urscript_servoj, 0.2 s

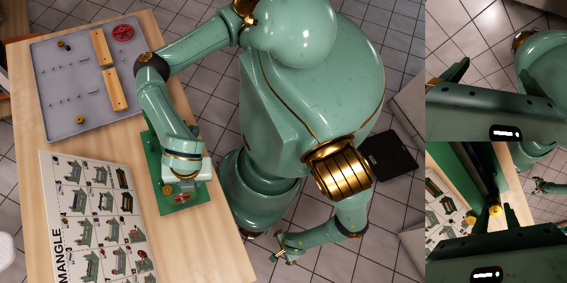R joints 94 -8 -73 90 136 -137 -106, 377 109 1037, 0 0 -100, -96 28 0, 33. L joints -18 20 -17 56 28 -30 14, 75 344 423, 1 1 -100, 0 -100 -1, 110. Torso joints 300. Base. Camera 402 331 1765, -15 -39 -91, -94 35 1
servoj([1.6422, -0.1474, -1.2792, 1.5628, 2.3815, -2.3883, -1.8435]) # right
rq_move(178) # right
servoj([-0.3076, 0.3534, -0.3024, 0.9842, 0.4956, -0.5237, 0.2383]) # left
rq_move(0) # left
set_torso([0.300])
set_base([0.000, 0.000, 0.0000])

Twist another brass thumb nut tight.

servoj([1.6393, -0.1491, -1.2750, 1.5591, 2.3838, -2.3960, -1.9524]) # right
rq_move(254) # right
servoj([-0.3064, 0.3529, -0.3030, 0.9822, 0.4957, -0.5231, 0.2378]) # left
set_base([0.000, 0.000, 0.0002])
